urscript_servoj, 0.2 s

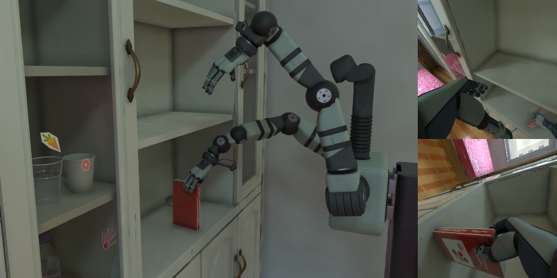R joints 124 -2 53 66 21 -24 -87, 616 100 153, 43 -5 -90, 12 99 1, 17, tips 12 28 104, 17 57 105, 4 58 105, -11 57 102. L joints 170 -2 -15 39 70 -96 -6, 429 294 556, 40 -47 -79, -51 -83 23, 81, tips 13 10 103, 18 -89 104, 3 -89 105, -11 -90 102. Torso joints 795. Camera 2 1309 587, 41 -90 -18, -91 -41 0
servoj([2.1593, -0.0275, 0.9325, 1.1518, 0.3686, -0.4242, -1.5225]) # right
rq_move(203) # right
set_thumb([0.012, 0.028, 0.104]) # right
set_index([0.017, 0.057, 0.105]) # right
set_middle([0.004, 0.058, 0.105]) # right
set_ring([-0.011, 0.057, 0.102]) # right
servoj([2.9688, -0.0434, -0.2577, 0.6818, 1.2275, -1.6730, -0.1040]) # left
rq_move(0) # left
set_thumb([0.013, 0.010, 0.103]) # left
set_index([0.018, -0.089, 0.104]) # left
set_middle([0.003, -0.089, 0.105]) # left
set_ring([-0.011, -0.090, 0.102]) # left
set_torso([0.795])

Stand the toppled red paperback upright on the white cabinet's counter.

servoj([2.1507, -0.0257, 0.9284, 1.1600, 0.3611, -0.4092, -1.5247]) # right
rq_move(251) # right
set_thumb([0.012, 0.053, 0.094]) # right
set_index([0.017, 0.042, 0.100]) # right
set_middle([0.004, 0.053, 0.104]) # right
set_ring([-0.010, 0.052, 0.101]) # right
